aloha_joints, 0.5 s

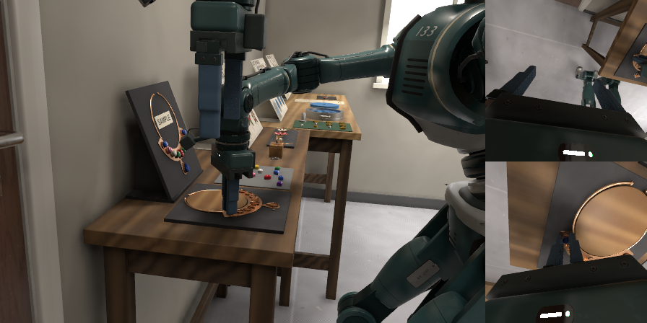R joints 80 -9 -95 62 83 -83 40, 459 118 30, 0 0 -100, 52 -85 0, 12. L joints -21 116 27 95 115 -91 17, 412 435 263, 0 0 -100, 0 -100 0, 110. Torso joints 354. Base. Camera 309 927 349, 15 -95 -26, -99 -17 4
[-0.371, 2.031, 0.468, 1.665, 2.001, -1.585, 0.289, 1.00, 1.403, -0.165, -1.650, 1.077, 1.450, -1.452, 0.703, 0.11, 0.354, 0.000, 0.000, 0.000]

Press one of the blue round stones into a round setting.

[-0.371, 2.031, 0.468, 1.665, 2.001, -1.585, 0.289, 1.00, 1.397, -0.168, -1.653, 1.069, 1.446, -1.449, 0.700, 0.25, 0.354, 0.000, 0.000, 0.000]
